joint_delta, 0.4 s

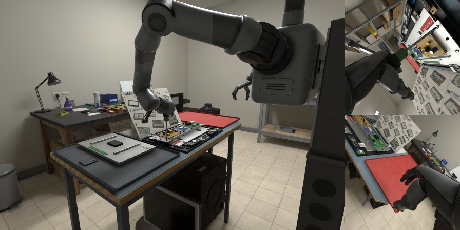R joints -44 98 16 82 -36 48 107, 447 -535 184, 0 1 -100, 86 51 0, 63, tips 16 7 123, 27 86 125, 6 86 125, -16 86 121. L joints 101 69 -133 96 -136 -45 129, 570 137 179, 81 -55 -20, 58 77 25, 30, tips 17 6 124, 24 -40 68, 6 -41 66, -13 -36 58. Torso joints 736. Base. Camera -131 809 370, 67 -71 -22, -73 -69 -1

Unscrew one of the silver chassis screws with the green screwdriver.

R497500506500497502503499t500501500i500499500m500501500r500500500 L428583579581665650350499t500500500i500499498m500501497r500493504 T498 B500500500
